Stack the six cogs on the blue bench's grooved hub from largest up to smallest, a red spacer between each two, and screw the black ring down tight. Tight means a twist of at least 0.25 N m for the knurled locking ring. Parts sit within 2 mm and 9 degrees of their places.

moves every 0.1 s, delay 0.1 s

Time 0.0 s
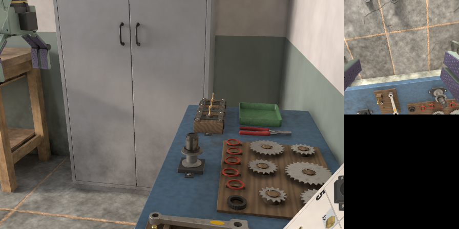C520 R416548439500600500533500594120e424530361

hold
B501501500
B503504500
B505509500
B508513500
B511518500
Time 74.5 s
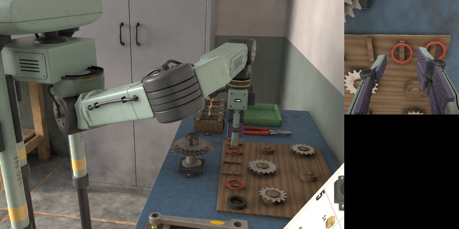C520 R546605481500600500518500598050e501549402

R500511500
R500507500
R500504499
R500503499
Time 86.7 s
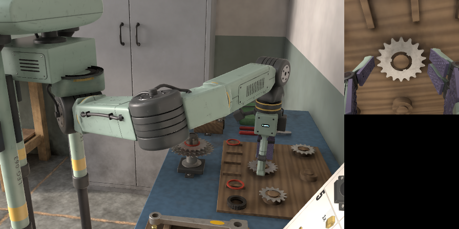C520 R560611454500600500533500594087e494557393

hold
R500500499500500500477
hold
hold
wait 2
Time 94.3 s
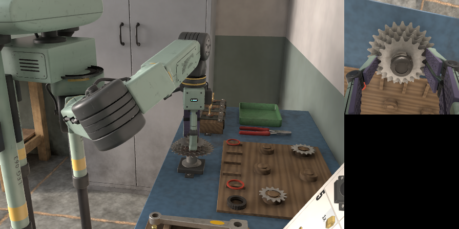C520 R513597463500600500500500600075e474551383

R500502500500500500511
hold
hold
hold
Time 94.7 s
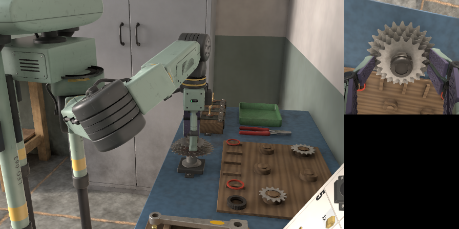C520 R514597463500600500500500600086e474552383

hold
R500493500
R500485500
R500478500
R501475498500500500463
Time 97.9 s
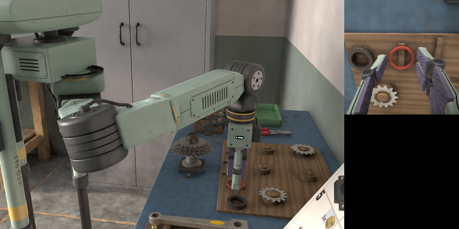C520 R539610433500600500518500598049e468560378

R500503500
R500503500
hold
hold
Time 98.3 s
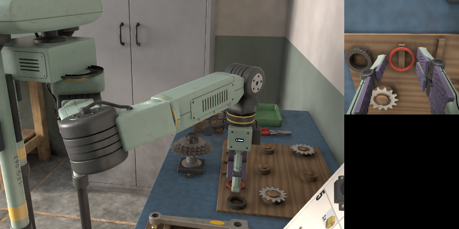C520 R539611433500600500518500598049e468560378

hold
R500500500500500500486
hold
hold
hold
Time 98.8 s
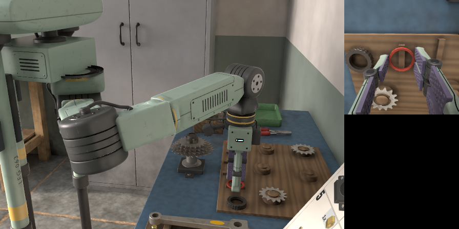C520 R539611433500600500518500598041e468561378

hold
hold
hold
hold
R500495500
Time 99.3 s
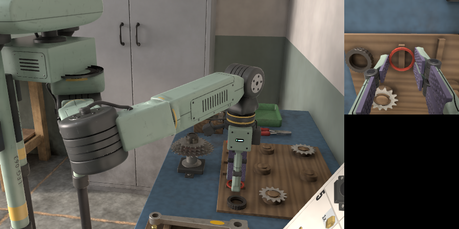C520 R539611433500600500518500598040e468561378

R500489500
R500484500
R500481500
R500476500
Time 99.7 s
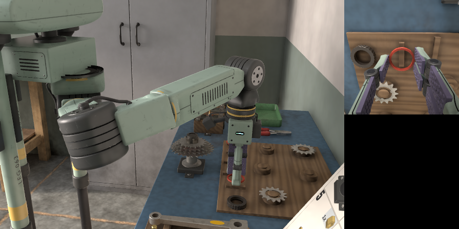C520 R539605433500600500518500598040e468557379

R499474501
R498472503
R496469505
R491471512e499480506
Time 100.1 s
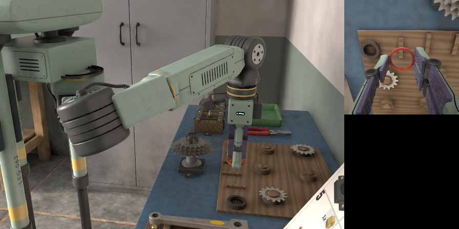C520 R538592435500600500518500598040e468551380

R486474518
R481481522
R478488525
R477494525
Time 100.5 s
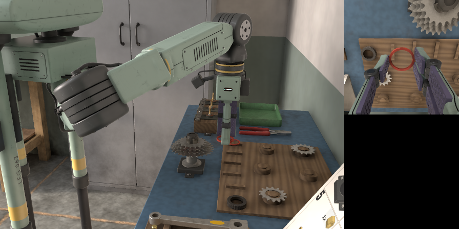C520 R530583444500600500518500598040e467544383

R477496525
R478498525
R480500524
R481501523
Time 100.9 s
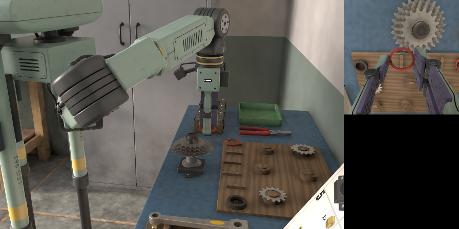C520 R520582455500600500518500598040e468541384

R483501521e501491505
R487507516
R491512511
R496513506
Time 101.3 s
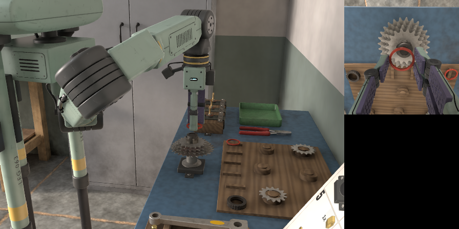C520 R514585462500600500518500598040e468539386

R498512502
R500509500
R500506500
R500504500
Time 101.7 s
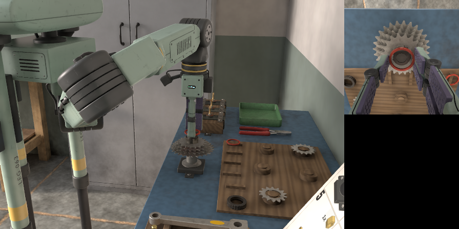C520 R514589463500600500518500598040e469540385

R500504500
R500503499
R500502500
R500501500
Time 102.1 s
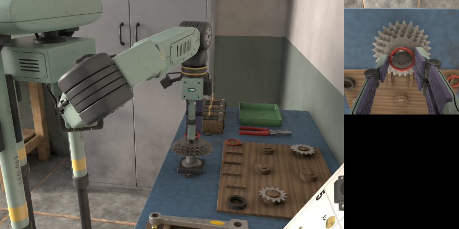C520 R514590463500600500518500598040e469541385

hold
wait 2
R500501500
hold
R500502500
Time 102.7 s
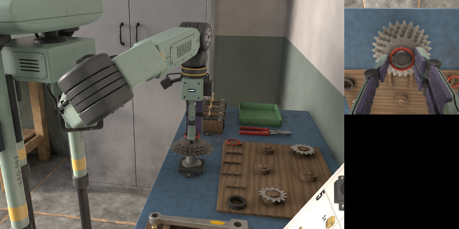C520 R514591463500600500518500598040e469541385

hold
R500501500
R500501500
R500502500
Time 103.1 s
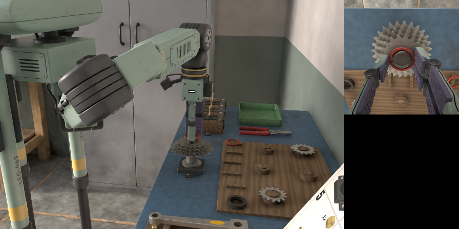C520 R514591463500600500518500598040e469541385

hold
R500501500
R500501500
hold
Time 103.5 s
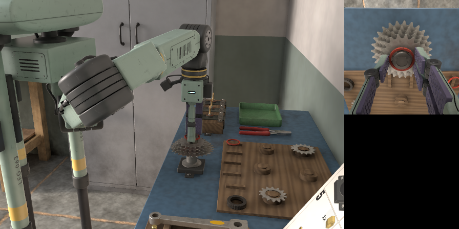C520 R514592463500600500518500598040e469542385

hold
R500501500
R500503499
R500504500
R500504500
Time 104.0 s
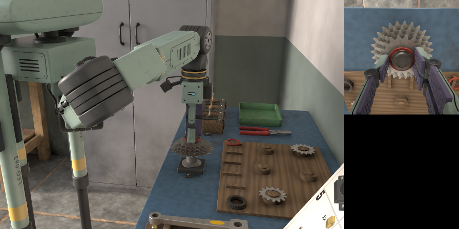C520 R514593463500600500518500598040e469542384

R500504500
R500504500
hold
hold
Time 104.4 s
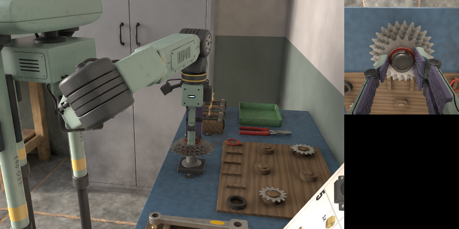C520 R514595463500600500518500598040e469543384

hold
R500500500500500500515
R500500500500500500511
hold
hold
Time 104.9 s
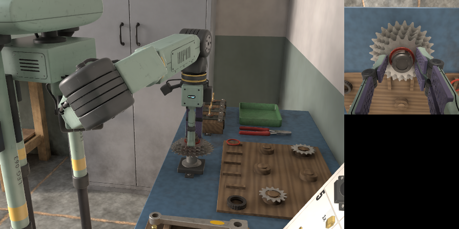C520 R514595463500600500518500598052e469543384

hold
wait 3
R500495500
R500489500
R500484500
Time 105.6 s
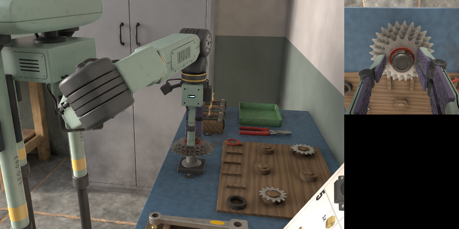C520 R514593463500600500518500598052e469542384

R502481501500500500527
R508481503e504488507
R517483504
R525490505
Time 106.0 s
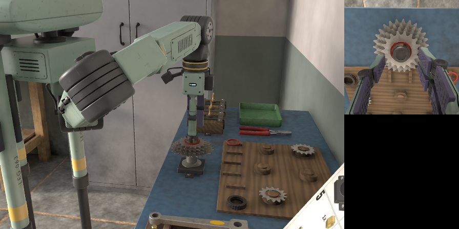C520 R516585463500600500518500598060e471538387

R530497506
R534500507500498499500
R538501508500496499500
R539503509500496499500
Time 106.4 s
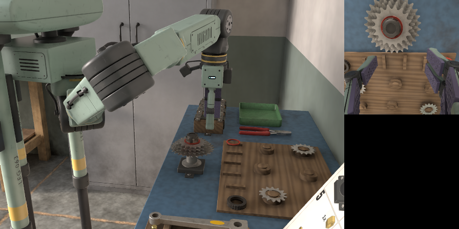C520 R530583466500600500516500599079e482537393

R540504509500496499500
R543504509500495499500e528502520
R544505509500495499500
R543505509500495499500
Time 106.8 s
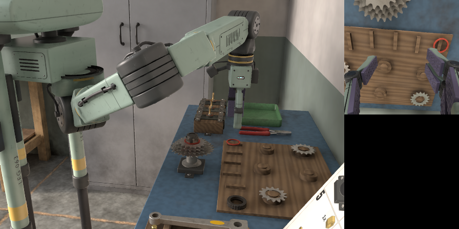C520 R548585470499600500509500600079e495539401

R544505509500495499500
R543505508500495499500
R542504508500495499500
R543504509500495499500
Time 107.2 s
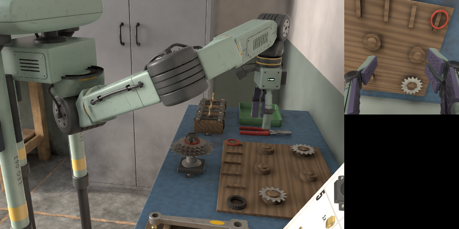C520 R567587474499600500501500600079e507542412

R542505509500495499500
R540506508500496498500
R538506508499496498500
R533511507499496499500
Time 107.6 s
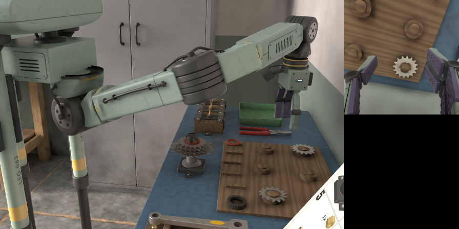C520 R583589477499600501495499600079e515545422

R527517506500496499500
R519522504
R511524503500498499500
R506524501
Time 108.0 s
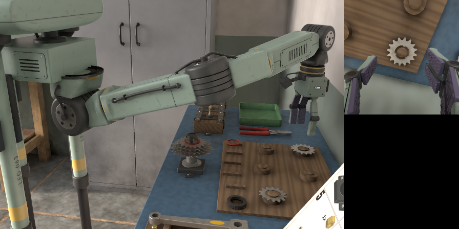C520 R596597480499600500490500599079e522552432

R503522501
R501518500
R499514499
R499510500
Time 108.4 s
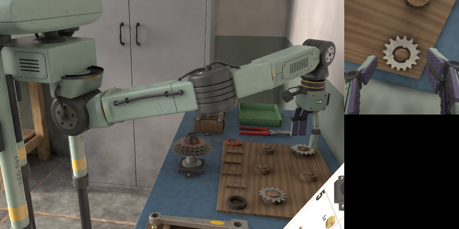C520 R597605481499600500489500599079e522555432

R500507500
R500504500
R499503500
hold
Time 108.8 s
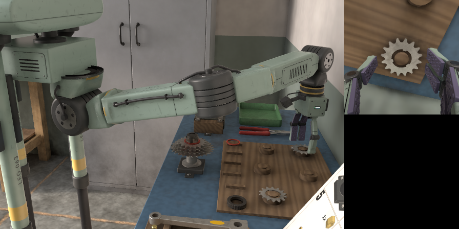C520 R597608481500600500489500599079e522557430

hold
hold
R500501500
R500502500
R501503500
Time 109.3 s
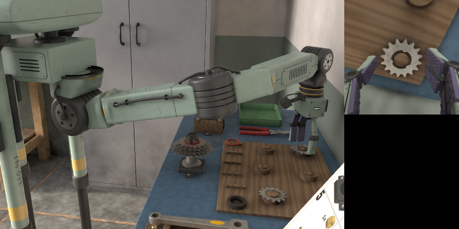C520 R596609481500600500489500599079e522557430

R501504500
R501504500
R500503500
hold
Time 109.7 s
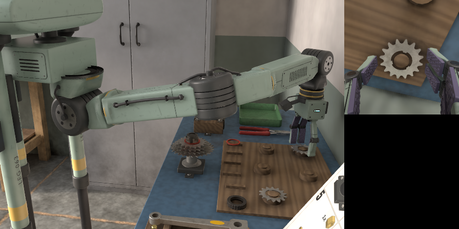C520 R597610481500600500489500599079e522557430

hold
hold
R500500500500500500478
hold
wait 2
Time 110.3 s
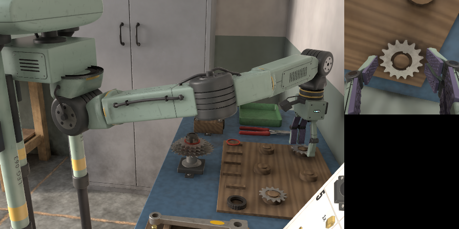C520 R597611481500600500489500599070e522558430

hold
hold
hold
hold
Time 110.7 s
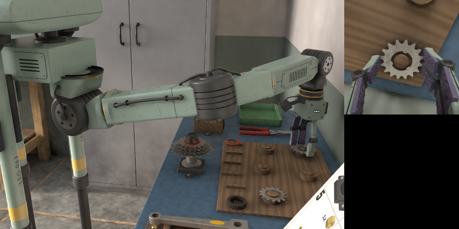C520 R597610481500600500489500599067e522558430

hold
hold
R500496500
R501491500
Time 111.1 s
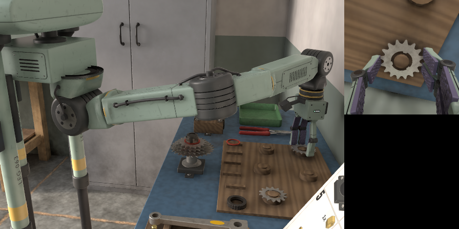C520 R597610481500600500489500599067e522557430

R501486500
R500483500
R500479500
R499477500500502500500
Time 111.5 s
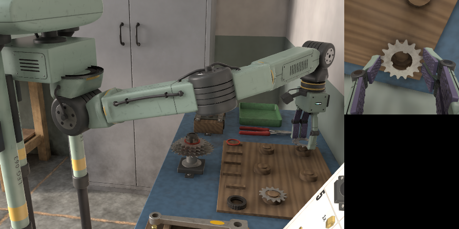C520 R597603481500600500489500599067e522554432

R497475499500503500500
R494474499500504500500
R487475497500505500500
R480478496500505500500
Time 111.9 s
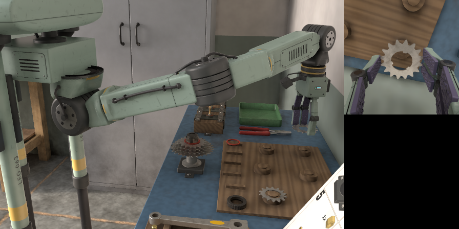C520 R594591480500600500495500600067e520548431

R474485494500505500500
R469491492500506501500e483488475
R466494491500506501500
R464495492500506501500
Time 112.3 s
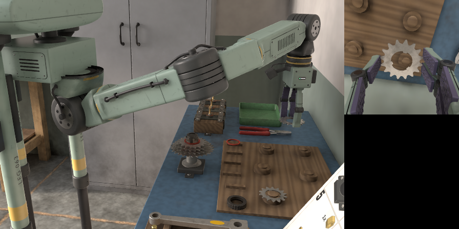C520 R581586477501600500504500600067e512543420

R462497492500506501500
R461499492500506501500
R461498493501506501500
R462497493501506501500
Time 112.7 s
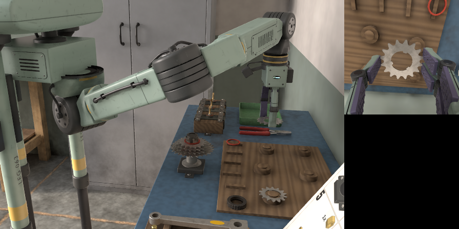C520 R564585473501600500513500599067e502540408

R462497492500506501500
R463497492500506502500e480500481
R463497492500507502500e483508480
R464497491500506501500e481506481
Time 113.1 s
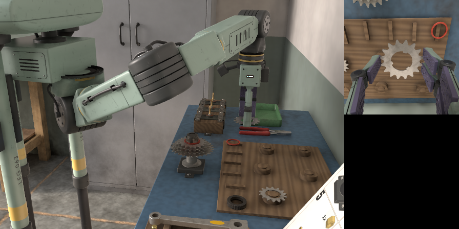C520 R547584470501600500523500597067e493540399

R464498491500506501500
R465498492500506501500
R466499493500505501500
R467499495500505501500
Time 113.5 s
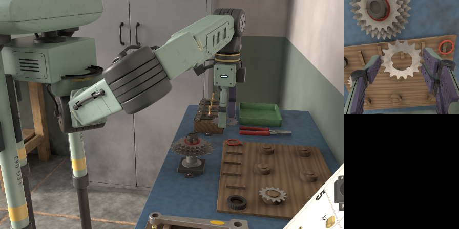C520 R534583467501600500530500595067e485540394

R469500495501505501500
R472500495501504501500
R475500495500503501500
R478502496
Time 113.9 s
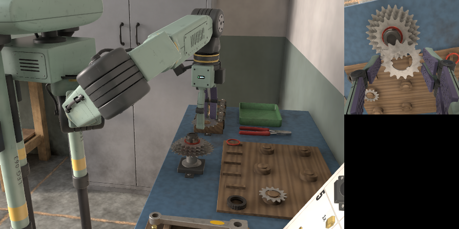C520 R519583464501600500537500593067e474540388

R483506497
R489510498
R494511499
R498511500
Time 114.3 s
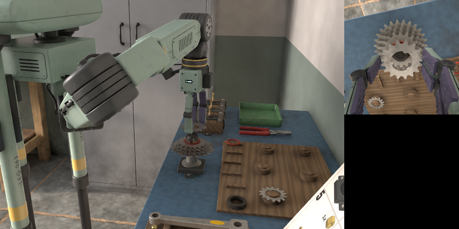C520 R514587463500600500537500593067e471542385

R500508500
R500505500
R500503500
R500503499
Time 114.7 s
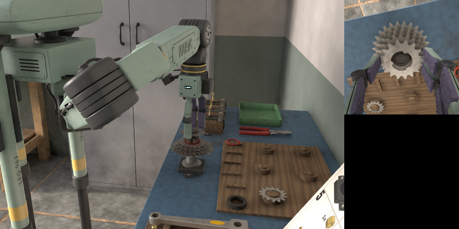C520 R514589463500600500537500593067e471543385

R500503499
R500503500
R500501500
hold
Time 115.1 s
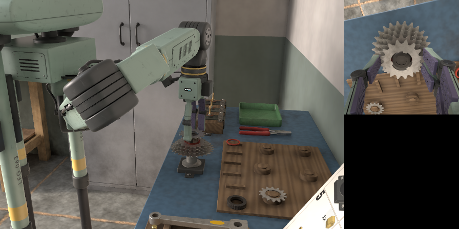C520 R513590463500600500537500593067e471544384

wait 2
R500501500
R500502500
R500502500e498498500
R499502500
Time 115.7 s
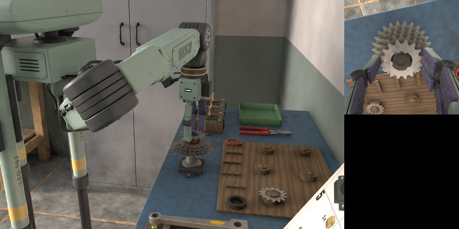C520 R514591463500600500537500593067e471543384

hold
R500501500
R500502500
R500502500
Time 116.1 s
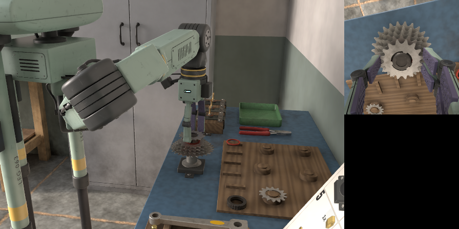C520 R513592463500600500537500593067e470543384

R500502500
hold
R500501500
R500502500
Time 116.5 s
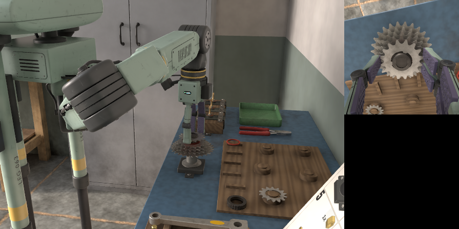C520 R513593463500600500537500593067e471544384

R500502500
hold
hold
R500501500
hold
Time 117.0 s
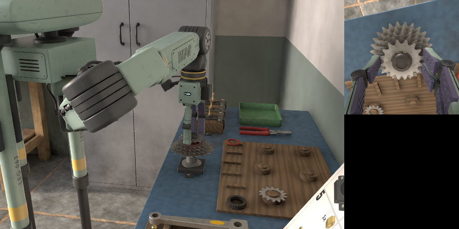C520 R513593463500600500537500593067e471544384

R500502500
R500504500
R500504500
R500503500
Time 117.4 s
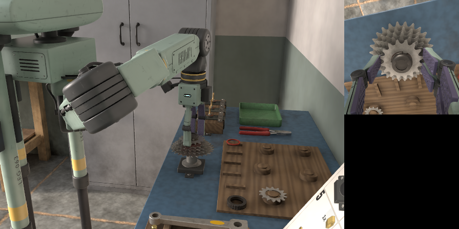C520 R513595463500600500537500593067e471545384

R500503500
hold
hold
R500502500500500500514
R500502500500500500511
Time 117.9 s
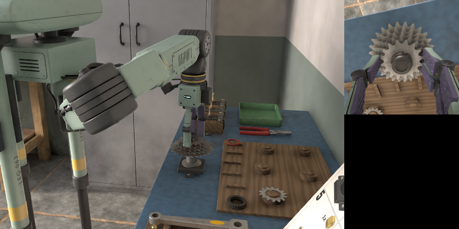C520 R513595463500600500537500593067e471545384

hold
hold
hold
hold
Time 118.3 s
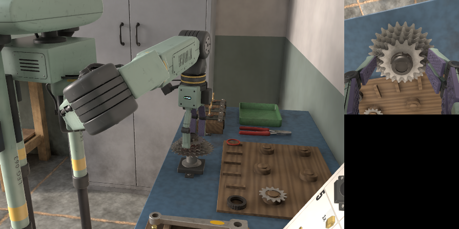C520 R513596463500600500537500593081e471545384

hold
hold
hold
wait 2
R501493499
